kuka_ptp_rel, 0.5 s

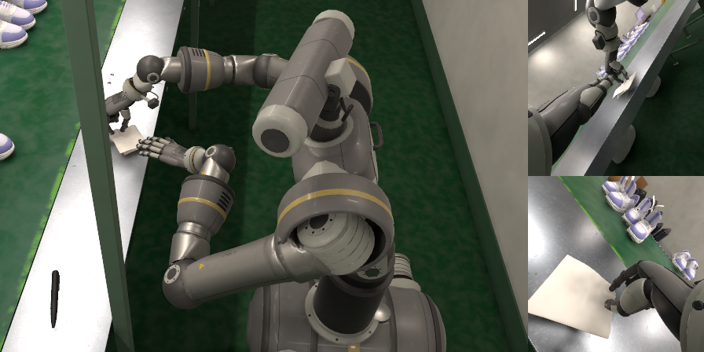R joints 49 57 -25 95 61 -58 -1, 666 -356 819, 1 1 -100, 95 31 1, 6, tips 12 27 105, 18 53 106, 5 36 58, -8 34 51, -18 33 47. L joints 73 1 -88 108 -6 -82 66, 513 -215 837, 35 -14 -93, -78 50 -37, 25, tips 47 -87 62, 23 -120 81, 3 -129 86, -15 -122 82, -33 -103 71. Torso joints 168. Camera 360 800 1910, -6 -69 -73, -99 -2 11

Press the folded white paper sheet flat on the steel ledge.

R: PTP_REL {A1 4.70, A2 -0.86, A3 0.67, A4 -12.50, A5 6.77, A6 0.03, A7 -12.66}
R: GRIP(4.4)
L: GRIP(25.1)
